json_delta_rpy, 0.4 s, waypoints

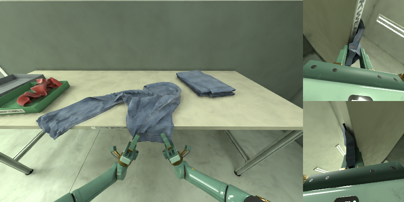R 544 -58 759, 50 47 73, 83 -1 -56, 9. L 538 70 760, 50 -46 74, -83 0 56, 33. Base. Head 0 37. Camera 239 0 1206, 80 0 -60, 0 -100 0

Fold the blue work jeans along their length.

{"right": {"position": {"x": -7.2, "y": 0.9, "z": 4.5}, "rotation": {"roll": 0.1, "pitch": 9.0, "yaw": 0.0}, "grip": 0.04}, "left": {"position": {"x": -7.7, "y": 1.6, "z": 5.4}, "rotation": {"roll": 0.0, "pitch": 9.1, "yaw": -0.2}}, "base": {"forward": 0.0, "left": -0.1, "turn_left": 0.0}, "head": {"pan": -0.1, "tilt": 0.1}}
